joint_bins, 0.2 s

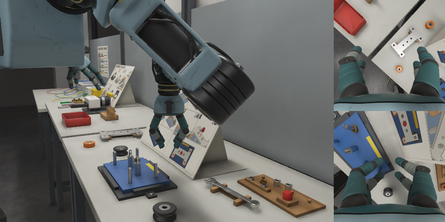R joints 34 35 -60 118 -133 98 -71, 366 -95 111, 3 4 -100, 73 -69 0, 23, tips 19 -20 131, 19 20 131, -19 20 131, -19 -20 131. L joints -25 52 28 134 -137 91 -48, 399 425 229, 43 20 -88, 42 -91 0, 112, tips 19 66 131, 19 -66 131, -19 -66 131, -19 66 131. Torso joints 842. Base. Camera -180 -676 353, 67 72 -19, 73 -68 0

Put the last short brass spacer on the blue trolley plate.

119 152 146 130 140 124 147 54 128 128 128 128 128 128 128 128 128 128 128 128 128 128 128 128 128 128 128 255 128 128 128 128 128 128 128 128 128 128 128 128 128 128 128 128
